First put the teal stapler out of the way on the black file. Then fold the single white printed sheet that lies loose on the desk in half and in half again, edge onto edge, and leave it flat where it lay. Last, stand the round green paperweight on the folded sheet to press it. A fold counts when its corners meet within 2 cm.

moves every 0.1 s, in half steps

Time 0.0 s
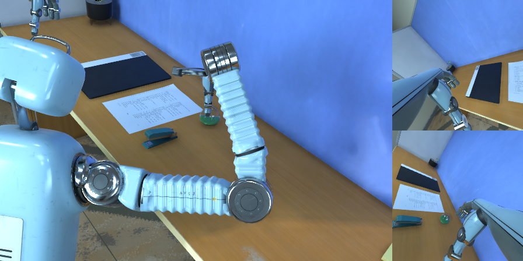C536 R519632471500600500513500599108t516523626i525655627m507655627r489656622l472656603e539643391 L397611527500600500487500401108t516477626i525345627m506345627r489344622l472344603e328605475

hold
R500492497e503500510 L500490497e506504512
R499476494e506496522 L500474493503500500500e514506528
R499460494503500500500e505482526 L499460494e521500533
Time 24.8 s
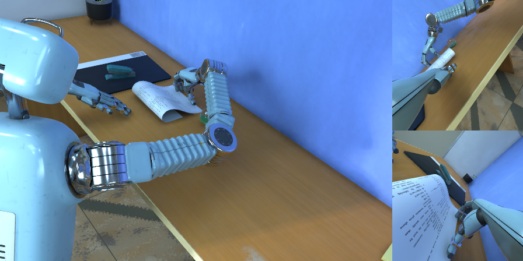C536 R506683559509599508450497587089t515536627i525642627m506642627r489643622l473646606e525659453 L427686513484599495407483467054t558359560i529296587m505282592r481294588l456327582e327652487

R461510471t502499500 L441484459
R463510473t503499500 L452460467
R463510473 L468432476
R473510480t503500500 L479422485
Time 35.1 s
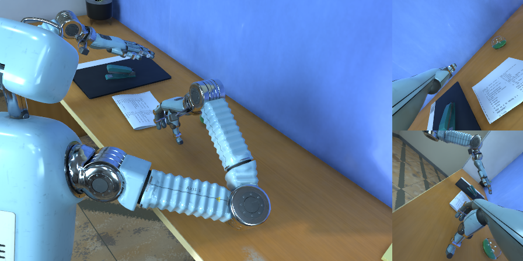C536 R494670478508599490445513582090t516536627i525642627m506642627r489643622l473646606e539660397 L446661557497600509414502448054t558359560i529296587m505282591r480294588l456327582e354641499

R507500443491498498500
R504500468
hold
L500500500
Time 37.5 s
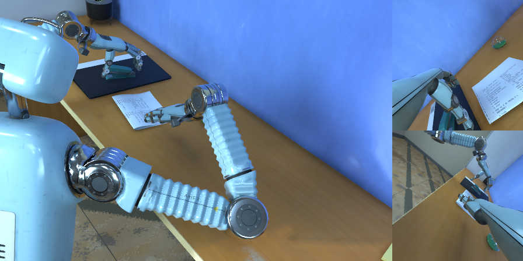C536 R495670470510599486444517581055t560640561i529704587m505718592r480706588l455676577e538662394 L446661557497600509414502449108t519475627i525344627m506344627r489344622l471343602e354641499

Lt497503499
Rt496501500
Rt499500500
Rt501500500
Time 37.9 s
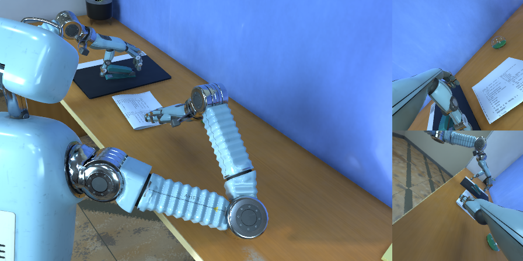C536 R495670470510599486444517581054t555641561i529704587m505718592r480706588l455676577e538662394 L446661557497600509414502448108t516478626i525345628m506345627r489344622l472344603e354641499

Re502494494
Re504476478
Re504462468
Rt501500500e502454467
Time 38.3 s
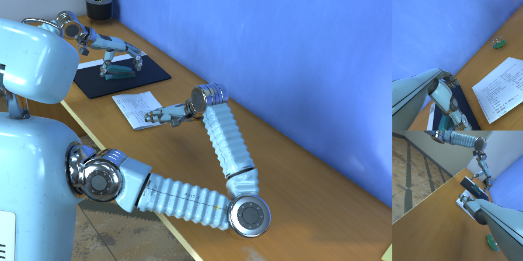C536 R495670470510599486444517581054t558640561i529704587m505718592r480706588l455676577e539658390 L446661557497600509414502448108t516478626i525345628m506345627r489344622l472344603e354642499

Re501456468
Re500456470 Lt500499500
Re499458474
Rt498501500e495458476
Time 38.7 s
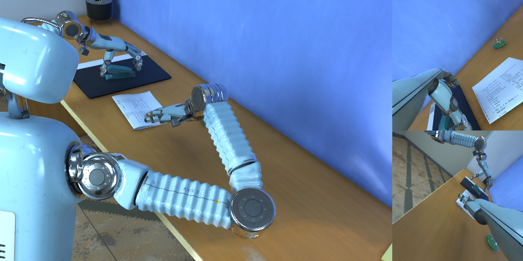C536 R495670470510599486444517581055t560640561i529704587m505718592r480706588l455676577e538648384 L446661557497600509414502448108t516477626i525345628m506345627r489344622l472344603e354641499

hold
hold
Rt501500500
Rt501500500
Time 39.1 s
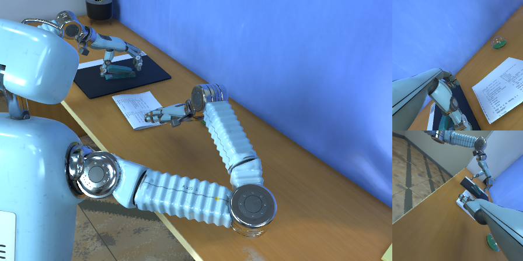C536 R495669470510599486444517581054t559640561i529704587m505718592r480706588l455676577e538644382 L446661557497600509414502448108t516477626i525345628m506345627r489344622l472344603e354642500

hold
R498502499 L501504498t500496500i500505500m500505500r500505500l500503503
R486516499t499500500 L516524499499510502500t500492502i500512500m500512500r500512500l500509503
R470534503500498500500t498501500 L530550500499520502500t500490501m500512500r500512500
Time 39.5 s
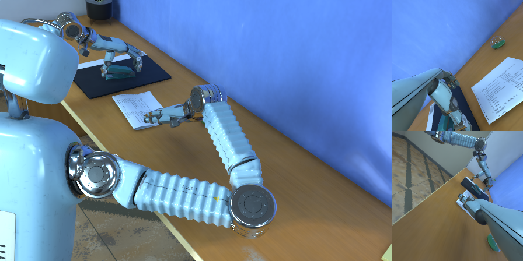C536 R494671470510599486444517581055t559640561i529704587m505718592r480706588l455676577e538645382 L448663557497600509413502451105t516473627i525351628m506350627r489350622l472348606e355643500

R465546504 L532566501499522502500t500492502i500499500m500500501r500505500l500503500
R463548503500498500500 L526566499499518502500t500490502i500505501m500503500r500502500l500502499
R473542503500498500500e500486503 L517560498500510500500t500498499i500503500r500501500
R486538502t501500500e500490497 L507554498t500494501i500505501m500504500
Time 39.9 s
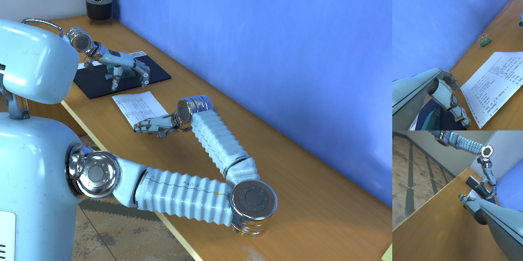C536 R487680471510598486443517580054t558640561i529704587m505718592r480706588l455676577e538643383 L453676557497600508407500463091t516464630i525356628m506355627r489356622l472354606e361650500

R493534502e500500497 L500540497t500504499i500500499m500501500
R498532503t499500500 L500530497500500500500t500501499m500501500
R499518502t497501500 L501514498t500496500i500505500m500504500r500506500l500505500
L498508499t500489500i500508501m500506500
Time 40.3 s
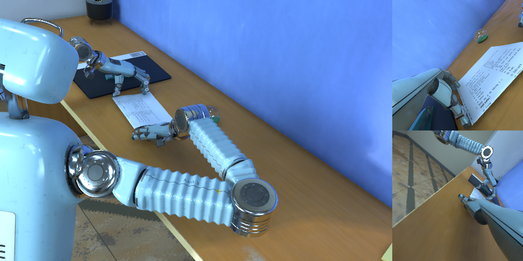C536 R486687472510598486443517580055t559640561i529704587m505718591r480706588l455676577e538643383 L454683557498600509407501463090t516465628i524358627m506358627r489357622l472355606e360654499

R500502500t496501500 Lt500492500i500506501m500504500r500505500l500504500
Rt500500499 Lt500497499r500503500l500502500
Rt501500500 Lt500499499i500504500m500503500r500505500l500505500
R499500502m500499501 Lt500500499r500506500l500506500
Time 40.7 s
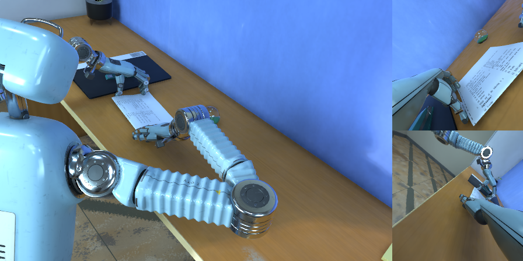C536 R486687472510599486443517580054t557641560i529704587m505718591r480706588l455676577e538643383 L454683556498600509407502463077t516457628i524362627m506364627r489365622l472362606e360654499

R497500508 L497506500m500503500r500505500l500505500
R495498514 Lm500502500r500504500l500504500
R494494515t501500500 Lt500501500r500503500
R493488512 Lm500502500r500503500l500502500
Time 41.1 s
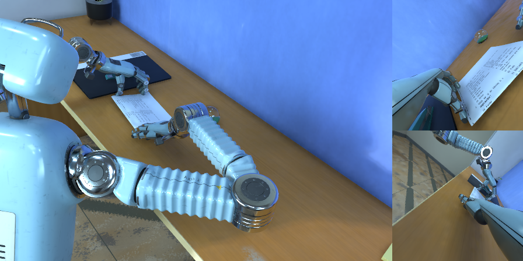C536 R485687474510599486443517580054t558640561i529704587m505718591r480706588l455676577e539641386 L454683556498600509407501463074t516456628i524364627m506367627r489370622l472368606e360654499

R494478511t499500500 Li501503500
R494470511t497501500
R494464511
R493458510t496501500 Li500502501
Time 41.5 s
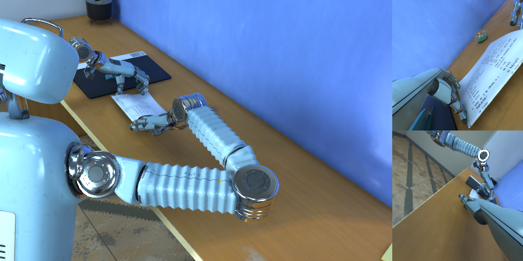C536 R484681476510599486443517580054t557641561i529704587m505717592r480706588l455676577e539638390 L454683557498600509407501463074t516457628i525365626m506368627r489372622l472369606e360654499

R486454515500502500500t501500500
R483452520500504500500t501500500
R480454527500506500500
R475456534500506500500
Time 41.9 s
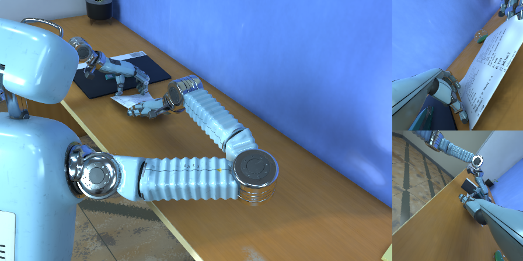C536 R481671481510599486445517582054t558640561i529704587m505717592r480706588l455676577e539632397 L454683556498600509407501463074t516457628i525365627m506368627r489372622l472369606e360654499

R469458539500506500500
R465464541500508500500t501500500
R464472545500508500500
R463480547502508501500t499500500m500501499
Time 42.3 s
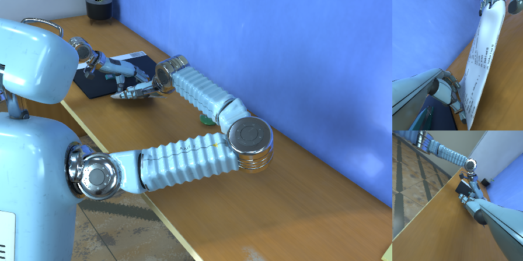C536 R473663490509598484450518585054t559640561i529704587m504717592r480706588l455676577e536619408 L454683556498600509407501463074t516457628i525365627m506368627r489372622l472369606e360654499

R462490551502506501500t497501500
R465498554
R470504550t496501500
R476508542t501500500
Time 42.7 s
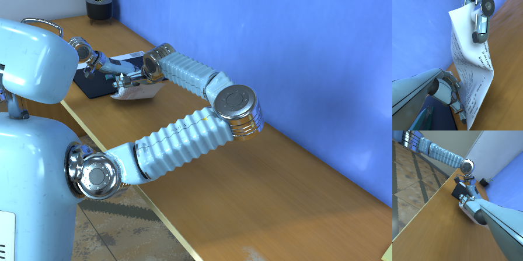C536 R466662501508598484452518586054t556641561i529704587m505718592r480706588l455676577e530608420 L454683556498600509407501463074t516457628i525365627m506368627r489372622l472369606e360654499

R487508525t501500500
R496504509
hold
hold
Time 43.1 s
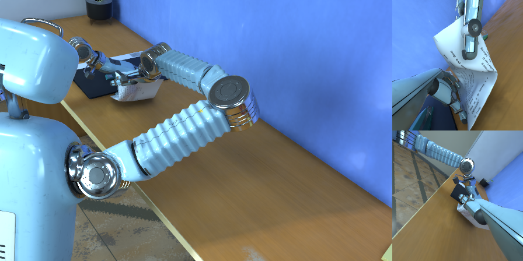C536 R464663505508599485452517586054t557641561i529704587m505718592r480706588l455676577e528606423 L454683557498600509407501463074t516457628i525366627m506368627r489372622l472369606e360654499

Rt501500500
hold
R501500498t499500500
R510494480t497501500
R520490460
R528492449t496501500
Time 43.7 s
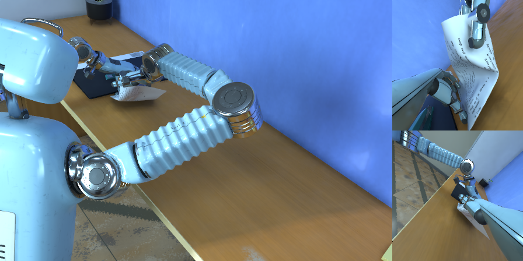C536 R466662500508599485452517586054t557641561i529704587m504718591r480706588l455676577e530609418 L454683556498600509407501463074t516457628i525365627m506368627r489372622l472369606e360654499

R532500447498498499500t501500500
R537510447498494499500t501500500
R537516450498492499500
R535524453497492500500
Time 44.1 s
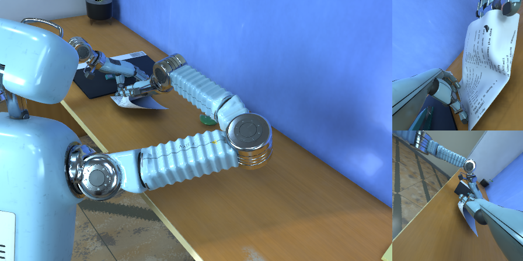C536 R474663489509599486450516585054t558640561i529704587m504718591r480706588l455676577e537621407 L454683556498600509407501463074t516457628i525366627m506368627r489372622l472369606e360654499

R533532455497492500500e515552449
R533540459498492499500t501500500e510546450
R529544464498494499500
R524546468498494499500t499500500
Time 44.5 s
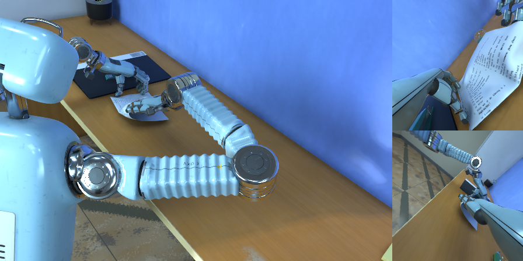C536 R481671480509599486445517582055t559640561i529704587m504718591r480706588l455676577e539633396 L454683556498600509407501463074t516457628i525365627m506368627r489372622l472369606e360654499

R521544471t497501500
R519536471
R518526469498498499500t496501500
R518516469t501500500
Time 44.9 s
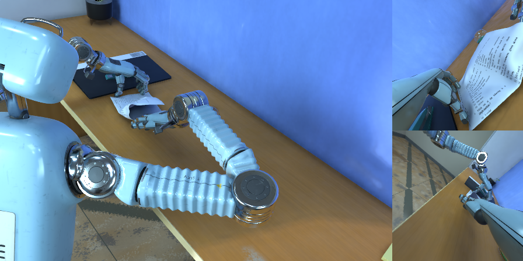C536 R485679474510599486443517581054t556641561i529704587m504718591r480706588l455676577e539642387 L454683556498600509407501463074t516457628i525365627m506368627r489372622l472369606e360654499

R517508470t501500500
R510502480
hold
Rt501500500
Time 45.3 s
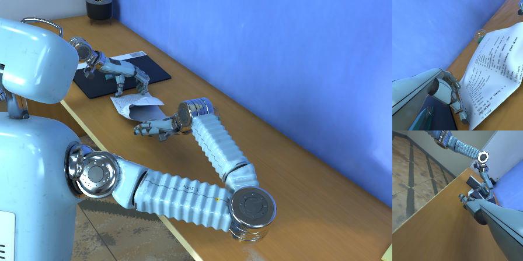C536 R488681469510599486443517580054t557640561i529704587m504718591r480706588l455676577e538646382 L454683556498600509407501463074t516457628i525365627m506368627r489372622l472369606e360654499

hold
Rt501500500
hold
R500500503
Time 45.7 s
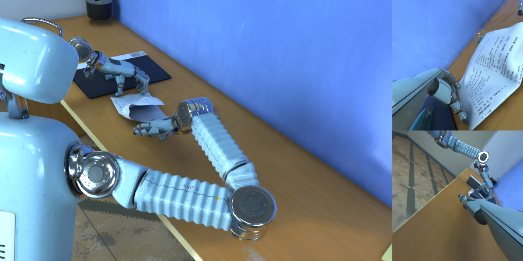C536 R488681469510598486443518580055t559640561i529704587m504718591r480706588l455676577e538646382 L454683556498600509407501463074t516457628i525365627m506368627r489372622l472369606e360654499

hold
Rt498501500
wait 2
R499474504t499500500
R498446513t501500500
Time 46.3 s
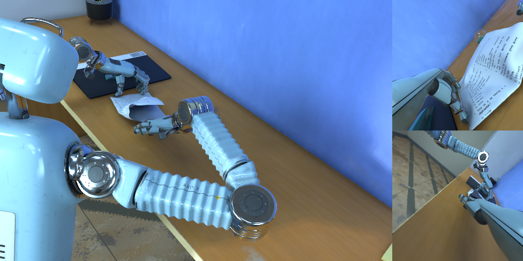C536 R488680469510598486443518580054t557641561i529704587m504718591r480706588l455676577e538645383 L454683556498600509407501463074t516457628i525366627m506368627r489372622l472369606e360654499

R495432524t500500499
R489434532499502502500t500500499
R479458545500504500500t499500500
R470488555500506500500
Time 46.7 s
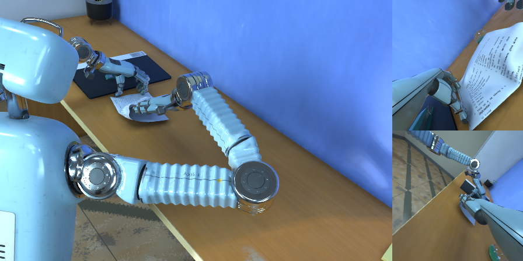C536 R485666477510598485444518581054t557641560i529704587m504718591r480706588l455676577e540636393 L454683556498600509407501463074t516457628i525365627m506368627r489372622l472369606e360654499

R473514547
R483534530502502501500
R496546515
R502552504
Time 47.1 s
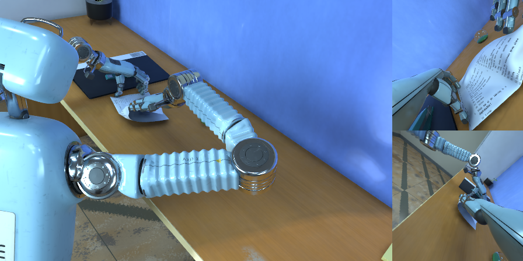C536 R481671484509598485446518582054t557640560i529704587m504718591r480706588l455676577e539629399 L454683556498600509407501463074t516457628i525365627m506368627r489372622l472369606e360654499

R505552496e500506487
R506546495
R506542495m500499501
R507540498
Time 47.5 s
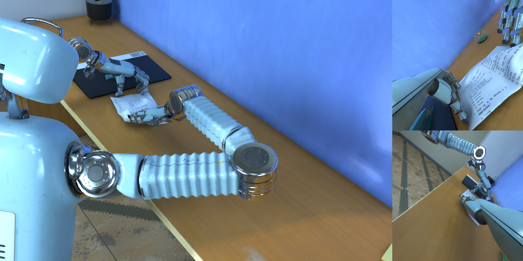C536 R483682484509599486446517582054t557640560i529704587m504718591r480706588l455676577e539631397 L454683556498600509407501463074t516457628i525365627m506368627r489372622l472369606e360654499

R504534498
R500526497
R498514499
Rm501500501
